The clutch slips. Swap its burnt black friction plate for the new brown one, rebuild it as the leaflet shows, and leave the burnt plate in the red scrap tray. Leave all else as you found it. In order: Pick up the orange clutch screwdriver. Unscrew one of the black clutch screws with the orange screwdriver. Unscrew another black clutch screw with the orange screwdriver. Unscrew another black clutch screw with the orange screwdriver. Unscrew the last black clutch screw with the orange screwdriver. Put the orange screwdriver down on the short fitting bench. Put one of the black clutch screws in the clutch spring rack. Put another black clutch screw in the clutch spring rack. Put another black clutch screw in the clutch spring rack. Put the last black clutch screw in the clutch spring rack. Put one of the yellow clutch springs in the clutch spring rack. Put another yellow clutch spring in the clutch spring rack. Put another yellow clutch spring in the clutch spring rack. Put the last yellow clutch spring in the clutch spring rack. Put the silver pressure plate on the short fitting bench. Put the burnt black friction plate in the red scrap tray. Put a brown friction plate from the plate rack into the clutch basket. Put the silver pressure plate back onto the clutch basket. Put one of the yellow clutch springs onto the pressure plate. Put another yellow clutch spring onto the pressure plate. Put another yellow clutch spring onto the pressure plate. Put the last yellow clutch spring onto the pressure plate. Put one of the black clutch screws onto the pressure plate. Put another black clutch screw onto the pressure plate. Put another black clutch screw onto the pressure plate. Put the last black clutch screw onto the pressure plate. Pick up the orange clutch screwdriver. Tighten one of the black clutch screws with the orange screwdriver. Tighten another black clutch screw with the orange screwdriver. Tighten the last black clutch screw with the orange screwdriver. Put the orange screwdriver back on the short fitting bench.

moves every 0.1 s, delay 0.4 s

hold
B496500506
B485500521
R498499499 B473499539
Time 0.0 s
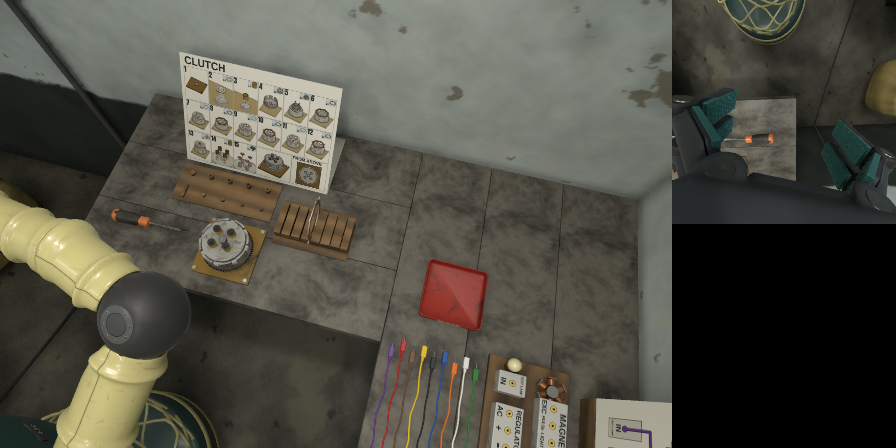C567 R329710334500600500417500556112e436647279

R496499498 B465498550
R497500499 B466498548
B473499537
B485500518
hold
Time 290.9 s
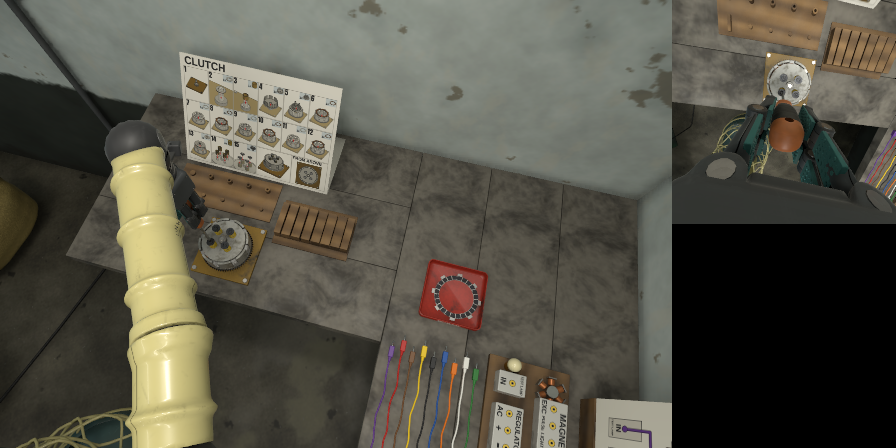C567 R424700343503600501592498460031e458631229

R499498500500500500500
R499497500
R498498501
R497503500
R497506500
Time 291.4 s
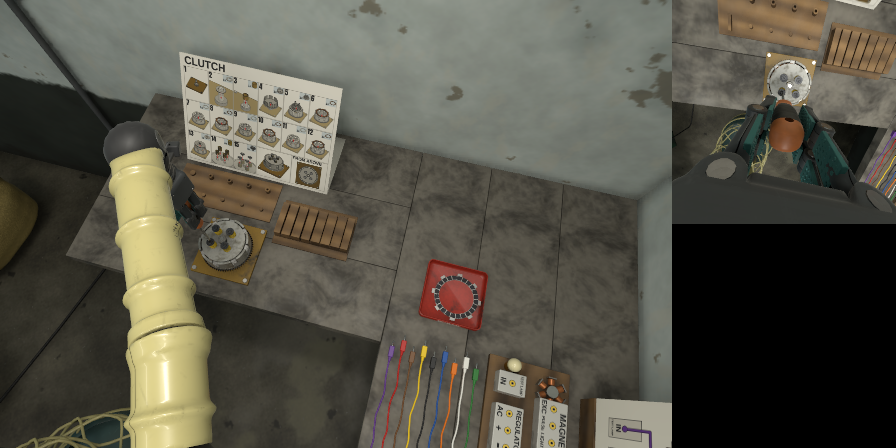C567 R424700343503600501592497460031e458630229

R499504499
hold
hold
hold
R500500501
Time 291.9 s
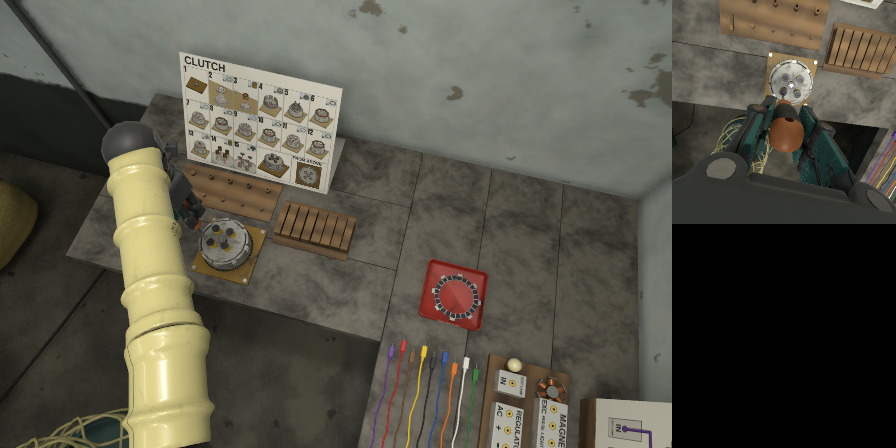C567 R423700343503600501592498460031e458630229

R501497501
R501497501
R501498501
R500503501
R499506500
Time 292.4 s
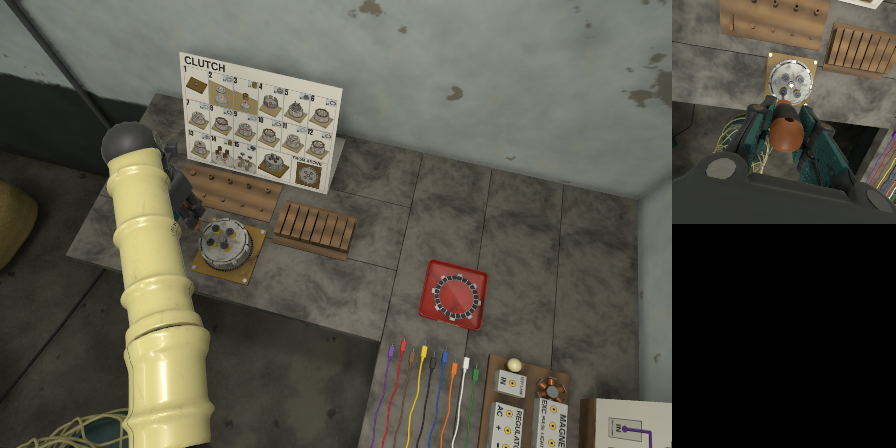C567 R423700343503600501592498460031e458630229

R499505500
hold
hold
R499502500500523500500e493493500
R499502500500546500500
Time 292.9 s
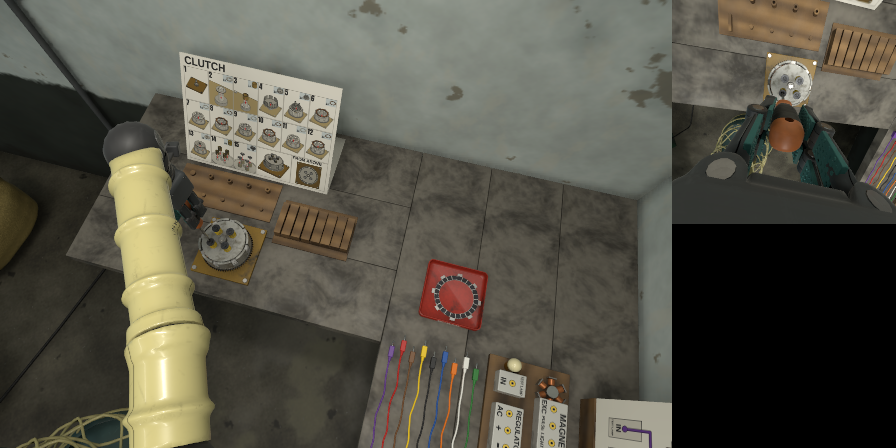C567 R423701344503600501592497460031e458630229

R498502501500556499500e479480502
R498502502500558499500
R499502502500559500500
R500502502500558500500
R500503502500558500500e474482504
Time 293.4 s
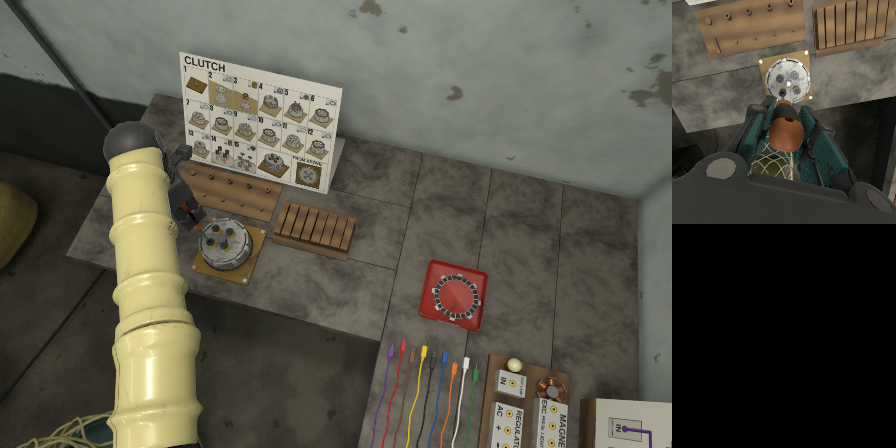C567 R423701344503600500567498425031e455627229

R501503502500558500500
R501503501500559500500
R501503500500558500500
R501503500499558499500e467483504
R502503500498558500500
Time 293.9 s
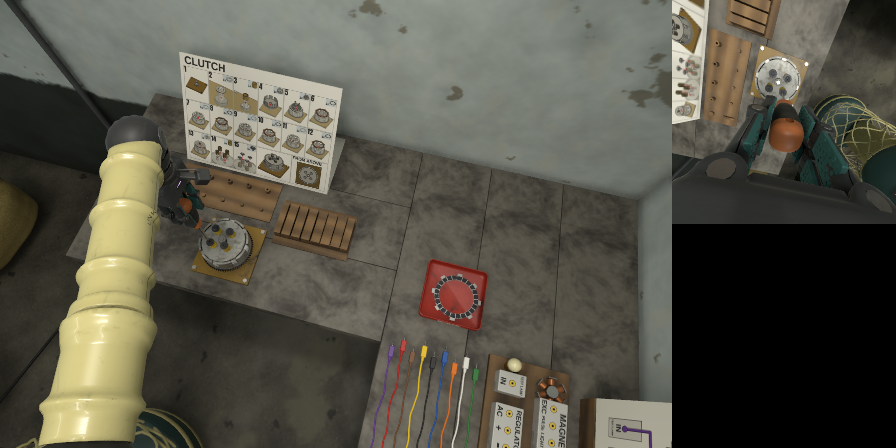C567 R423701344502600497475498403031e441616231

R502503499499559500500
R501503499499559500500
R500503498499559499500
R500503499498558500500
R500503498499559500500e456490509
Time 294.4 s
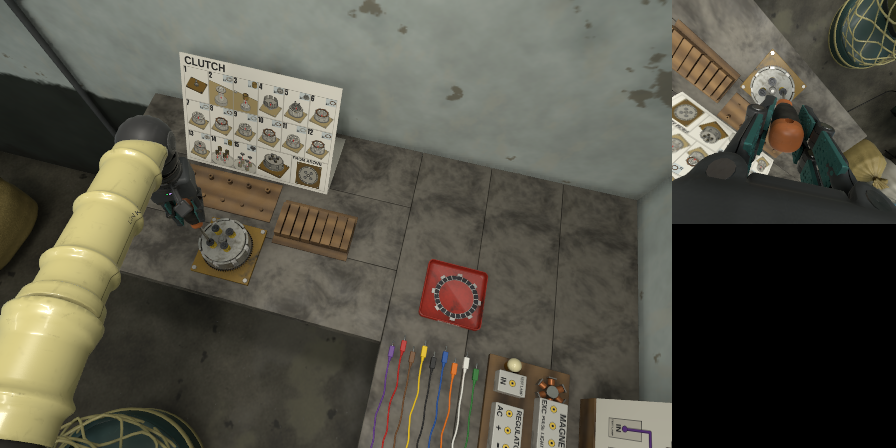C567 R424701345497600498401497488031e425606232

R499503498499558500500
R498503498499558500500
R498503498499558500500
R498503498499559500500
R498502498499557500500
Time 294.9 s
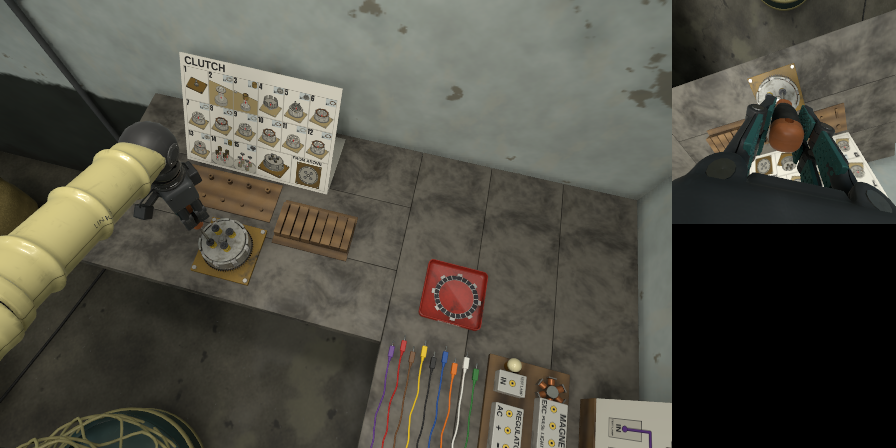C567 R425701344496600501435497576031e402599235

R499498500499537500500
R500494501499512499500
R501493501499481500500
R501494501499456501500
R501499502500444501500e553497485
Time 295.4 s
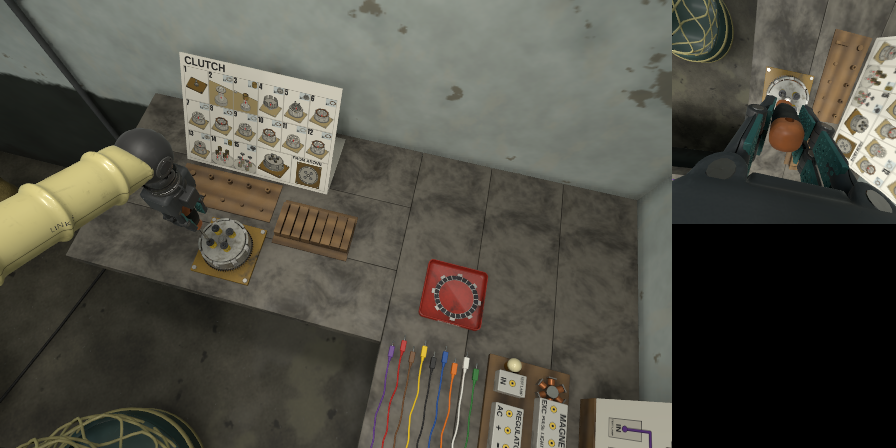C567 R424701343498600505543496590031e375598241

R501501502500442500500
R500499501500442500500
R499499501500442501500
R500500501500443501500
R500501502501443500500e547512492
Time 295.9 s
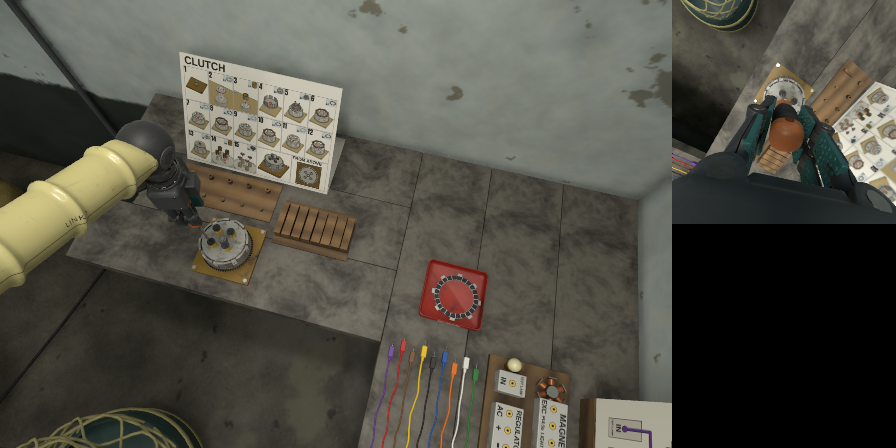C567 R425699344497600502484498599031e385597238

R499500501500442500500
R499500500500442500500
R499500501500442501500
R499499500500443501500
R499499500500443500500
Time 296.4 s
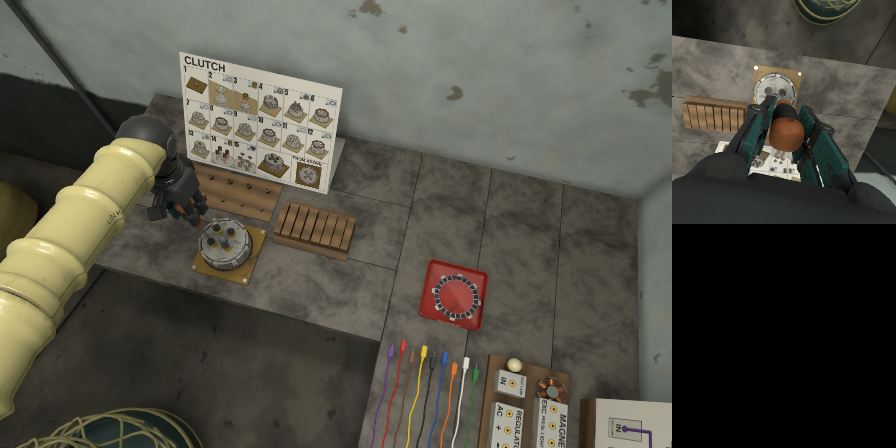C567 R424699345497600498405498531031e411601233

R499500499500443500500e534519497
R498500499500442500500
R499500500500443501500
R499500499500442500500
R499500499500442500500e529521497
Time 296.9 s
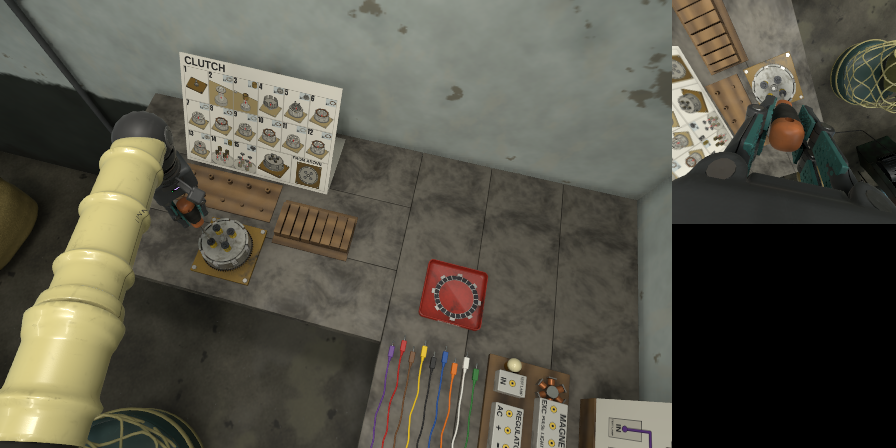C567 R424699345500600496429498430031e431609231

R499501498500443500500
R500501499500442501500
R500500499500443501500e524522498
R500499499500445500500
R499503499500463500500
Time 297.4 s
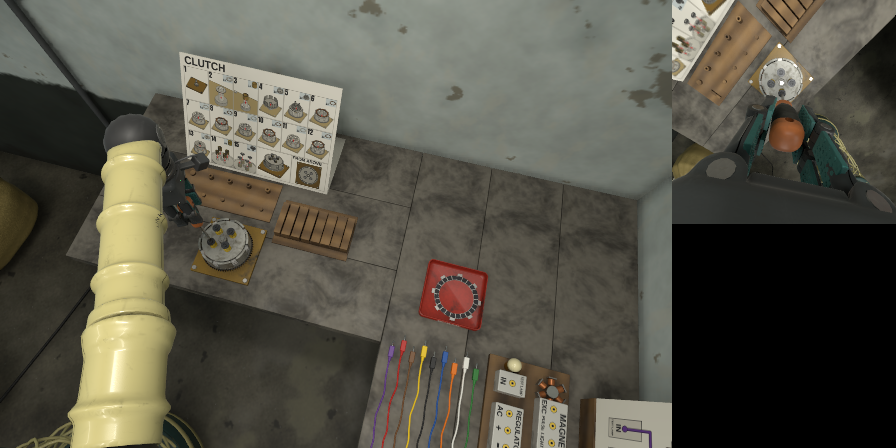C567 R424699344504600498529497404031e447620230

R497507499500486500500
R496506499
R498503499
hold
hold
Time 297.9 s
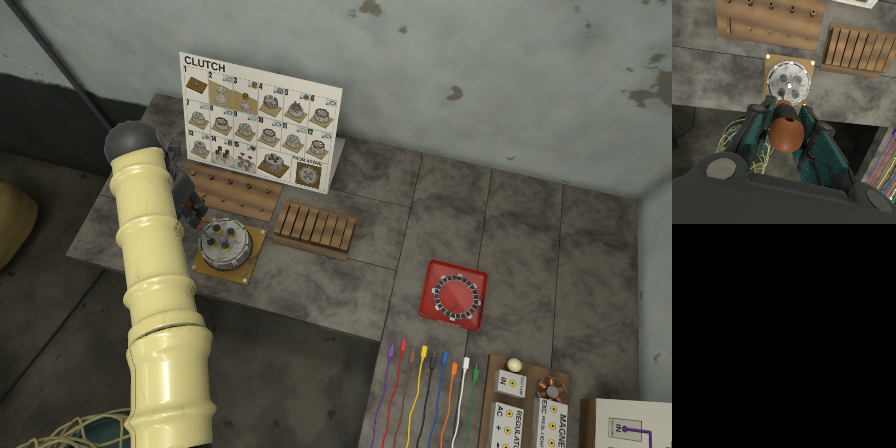C567 R424700344503600501592498460031e458630229

R499502500499523500500e493495502
R499502501499546500500
R499502501499556500500
R499502501499558499500e475479504
R499503501499559499500
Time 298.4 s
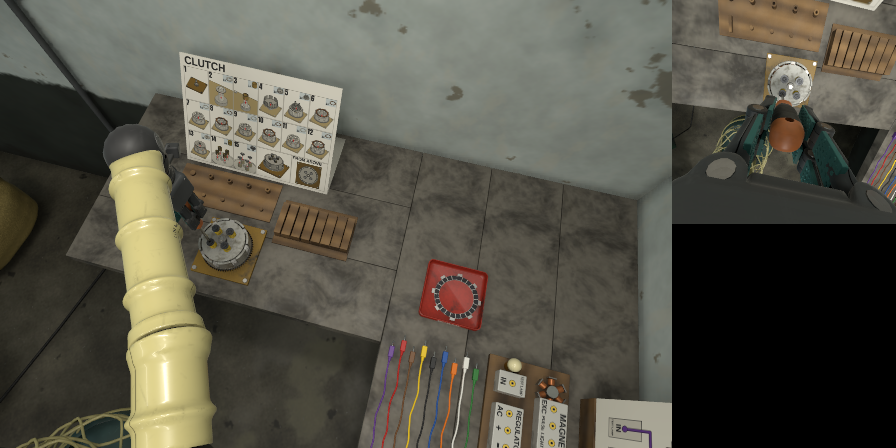C567 R424701343503600502590498457031e458630228

R500503502499560500500
R501503502499559500500e472480505
R501502501499559499500
R501502501499559499500e470481504
R501502500499559499500
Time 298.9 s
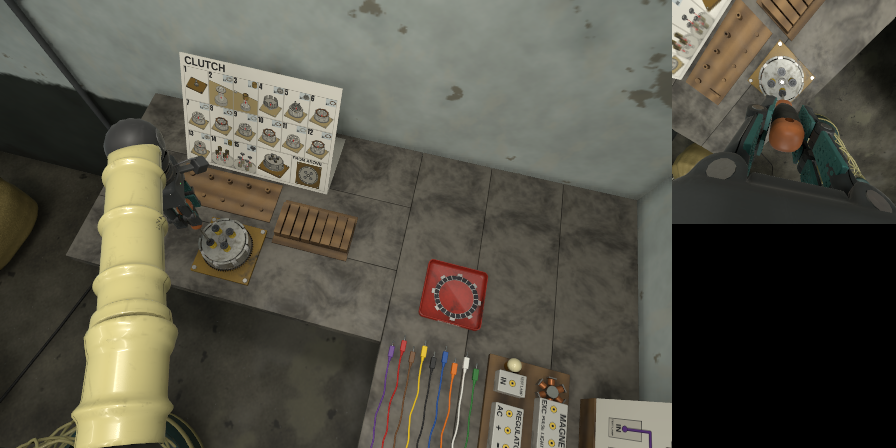C567 R423701344503600498507498400031e447621230

R502503500499559499500
R502503500499559499500
R502503500499559499500e464484506
R502503500499559499500
R502503499499559500500
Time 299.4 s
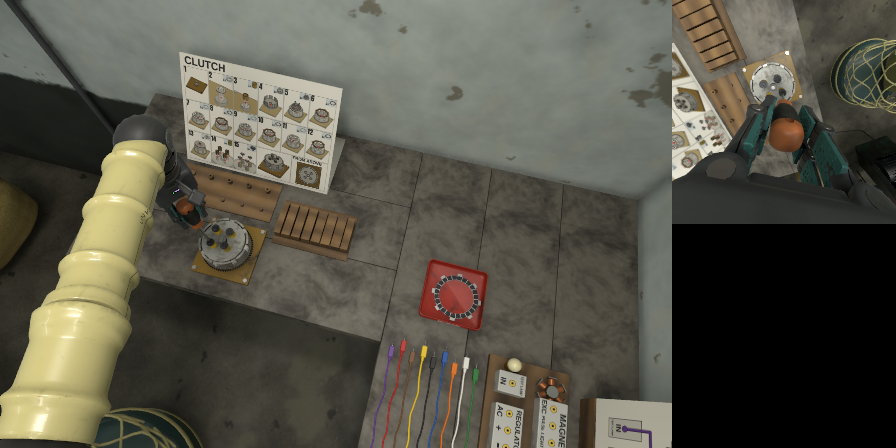C567 R424701345499600496422497438031e432611231

R501503498499559499500
R500503498499558499500
R500503498499559499500
R499503499498559499500e450494512
R499503499498559499500
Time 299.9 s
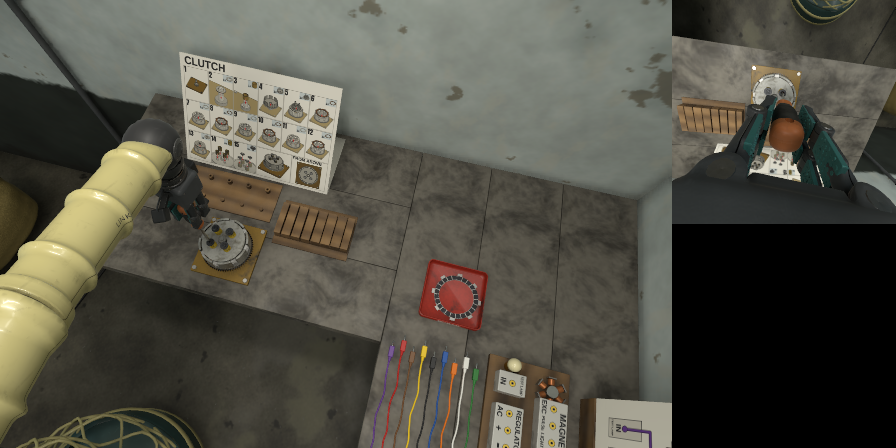C567 R425701344494600500414495551031e414602233

R499503498499558499500
R498502498499556499500
R499498499499537499500
R501493500499512499500
R501493501499481500500
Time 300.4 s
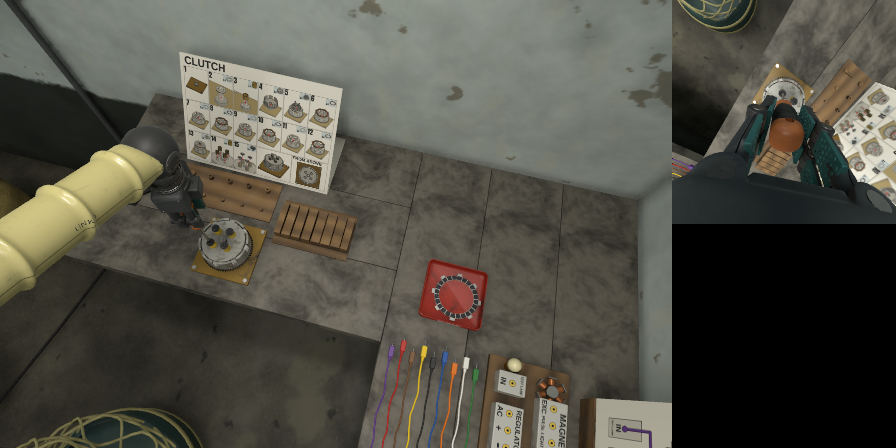C567 R425701343496600503495497600031e389597238

R500495502499456500500
R501499503500445500500
R500500502500442501500
R499499501500442501500e553505487
R500499501501443501500
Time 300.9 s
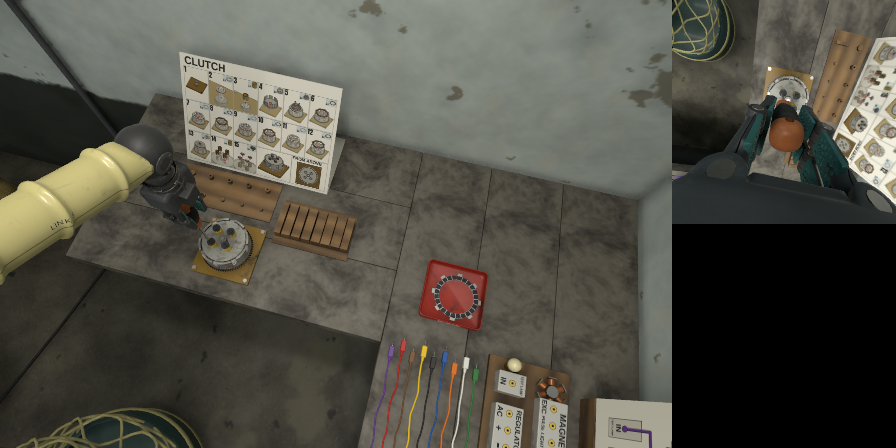C567 R425699343498600503526497596031e377597240

R500500501501443501500
R499500501500443500500
R499500501500442500500
R499500501500442500500
R499500500500442500500e539516496
